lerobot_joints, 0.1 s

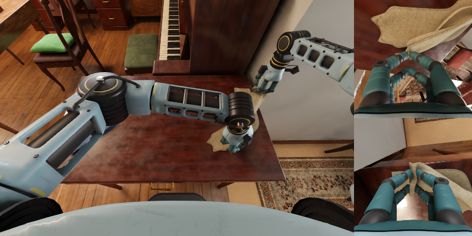R joints 89 43 -106 54 100 -76 -166, 587 -383 203, 0 0 -100, -100 8 0, 0, tips 19 -6 132, 19 10 132, -19 6 132, -19 -10 132. L joints 78 -11 -97 84 -105 66 37, 328 -219 204, 2 -32 -95, 49 -82 28, 0, tips 18 1 131, 19 -15 131, -19 -14 129, -19 -4 127. Torso joints 688. Base. Head 0 58. Camera 123 -3 703, 53 0 -85, 0 -100 0
{"right_j1.pos": 89.1, "right_j2.pos": 43.1, "right_j3.pos": -106.3, "right_j4.pos": 53.9, "right_j5.pos": 99.6, "right_j6.pos": -76.1, "right_j7.pos": -165.9, "right_grip.pos": 0, "right_thumb_x.pos": 18.5, "right_thumb_y.pos": -5.6, "right_thumb_z.pos": 132.5, "right_index_x.pos": 18.6, "right_index_y.pos": 10.2, "right_index_z.pos": 132.1, "right_middle_x.pos": -18.6, "right_middle_y.pos": 6.0, "right_middle_z.pos": 131.9, "right_ring_x.pos": -18.6, "right_ring_y.pos": -10.0, "right_ring_z.pos": 131.9, "left_j1.pos": 78.2, "left_j2.pos": -11.0, "left_j3.pos": -96.6, "left_j4.pos": 84.3, "left_j5.pos": -104.8, "left_j6.pos": 66.3, "left_j7.pos": 37.1, "left_grip.pos": 0, "left_thumb_x.pos": 18.5, "left_thumb_y.pos": 1.3, "left_thumb_z.pos": 131.3, "left_index_x.pos": 18.6, "left_index_y.pos": -15.1, "left_index_z.pos": 131.2, "left_middle_x.pos": -18.6, "left_middle_y.pos": -13.6, "left_middle_z.pos": 128.8, "left_ring_x.pos": -18.6, "left_ring_y.pos": -4.0, "left_ring_z.pos": 127.0, "t1.pos": 688.4, "forward.pos": 0.0, "left.pos": 0.0, "turn_left.pos": 0.0, "pan.pos": 0.0, "tilt.pos": 58.0}

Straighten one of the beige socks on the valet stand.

{"right_j1.pos": 85.7, "right_j2.pos": 37.6, "right_j3.pos": -106.1, "right_j4.pos": 48.0, "right_j5.pos": 100.0, "right_j6.pos": -73.7, "right_j7.pos": -165.9, "right_grip.pos": 0, "right_thumb_x.pos": 18.5, "right_thumb_y.pos": 23.1, "right_thumb_z.pos": 113.7, "right_index_x.pos": 18.6, "right_index_y.pos": -28.9, "right_index_z.pos": 104.6, "right_middle_x.pos": -18.6, "right_middle_y.pos": -30.1, "right_middle_z.pos": 104.3, "right_ring_x.pos": -18.6, "right_ring_y.pos": 27.9, "right_ring_z.pos": 105.1, "left_j1.pos": 77.3, "left_j2.pos": -11.2, "left_j3.pos": -99.2, "left_j4.pos": 81.1, "left_j5.pos": -104.5, "left_j6.pos": 67.8, "left_j7.pos": 35.1, "left_grip.pos": 0, "left_thumb_x.pos": 18.4, "left_thumb_y.pos": -23.6, "left_thumb_z.pos": 114.4, "left_index_x.pos": 18.6, "left_index_y.pos": 22.4, "left_index_z.pos": 107.4, "left_middle_x.pos": -18.6, "left_middle_y.pos": 15.4, "left_middle_z.pos": 111.5, "left_ring_x.pos": -18.6, "left_ring_y.pos": -28.9, "left_ring_z.pos": 107.0, "t1.pos": 688.5, "forward.pos": 0.0, "left.pos": 0.1, "turn_left.pos": 0.0, "pan.pos": 0.0, "tilt.pos": 58.0}
